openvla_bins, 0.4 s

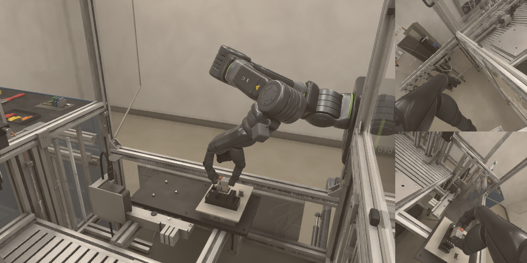R 60 109 685, -1 91 42, -93 -16 33, 21, tips 15 28 124, 23 65 126, 6 64 126, -10 42 56, -22 42 51. L 413 71 443, 1 91 42, 39 -39 83, 96, tips 15 12 123, 21 -106 124, 4 -106 125, -13 -107 122, -28 -104 102. Camera 481, -1 -91 -42

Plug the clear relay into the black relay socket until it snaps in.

129 136 132 128 128 128 18 127 128 128 129 128 128 128 128 128 128 128 128 128 128 128 128 128 128 128 128 128 255 128 128 128 128 128 128 128 128 128 128 128 128 128 128 128
